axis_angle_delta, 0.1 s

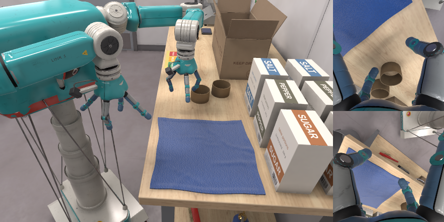R 409 35 1078, -1 0 -100, -61 79 1, 66, tips 0 -44 123, 95 0 110, 0 36 124, -95 0 110. L 367 346 1021, -1 0 -100, -60 -80 0, 68, tips 0 45 124, 96 0 108, 0 -36 124, -96 0 109. Camera 890 -197 1482, -60 53 -60, 66 75 0

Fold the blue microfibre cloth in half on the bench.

right position: 3.9 1.0 -3.1; rotation: 0.01 -0.10 0.99 6.5; gripper: 5.1; thumb: 0.0 1.1 0.0; index: 0.2 0.0 -0.1; middle: 0.0 -0.6 0.0; ring: -0.2 0.0 -0.1
left position: -0.3 -3.4 -2.8; rotation: 0.00 0.01 -1.00 6.0; gripper: 5.1; thumb: 0.0 -1.0 0.0; index: 0.0 0.0 0.0; middle: 0.0 0.8 0.0; ring: 0.0 0.0 0.0
